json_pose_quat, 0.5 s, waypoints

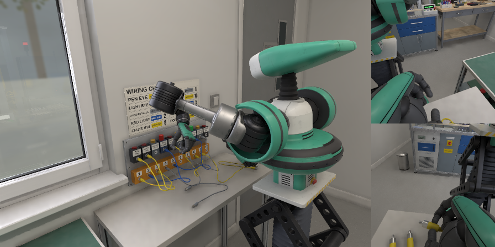R 340 -270 53, -8 -52 -85, -98 20 -3, 2, tips 17 33 107, 19 58 108, 7 44 65, -10 41 58, -21 41 52. L 373 251 279, 7 53 -84, 100 1 9, 13, tips 18 -27 106, 17 -67 107, 7 -43 74, -10 -40 66, -21 -39 59. Base. Camera -371 810 666, 74 -61 -27, -65 -76 -5
{"right": {"position": [0.340, -0.270, 0.053], "rotation": [0.202, 0.608, -0.746, 0.181], "gripper": 0.002, "thumb": [0.017, 0.033, 0.107], "index": [0.019, 0.058, 0.108], "middle": [0.007, 0.044, 0.065], "ring": [-0.010, 0.041, 0.058], "little": [-0.021, 0.041, 0.052]}, "left": {"position": [0.373, 0.251, 0.279], "rotation": [0.167, -0.667, -0.690, -0.225], "gripper": 0.013, "thumb": [0.018, -0.027, 0.106], "index": [0.017, -0.067, 0.107], "middle": [0.007, -0.043, 0.074], "ring": [-0.010, -0.040, 0.066], "little": [-0.021, -0.039, 0.059]}, "base": [0.000, 0.000, 0.000]}

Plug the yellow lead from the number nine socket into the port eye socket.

{"right": {"position": [0.359, -0.266, 0.084], "rotation": [0.172, 0.693, -0.666, 0.218], "gripper": 0.000, "thumb": [0.017, 0.037, 0.105], "index": [0.019, 0.054, 0.106], "middle": [0.007, 0.045, 0.064], "ring": [-0.010, 0.042, 0.057]}, "left": {"thumb": [0.017, -0.027, 0.106], "index": [0.017, -0.066, 0.108], "middle": [0.007, -0.044, 0.073], "little": [-0.022, -0.040, 0.059]}}
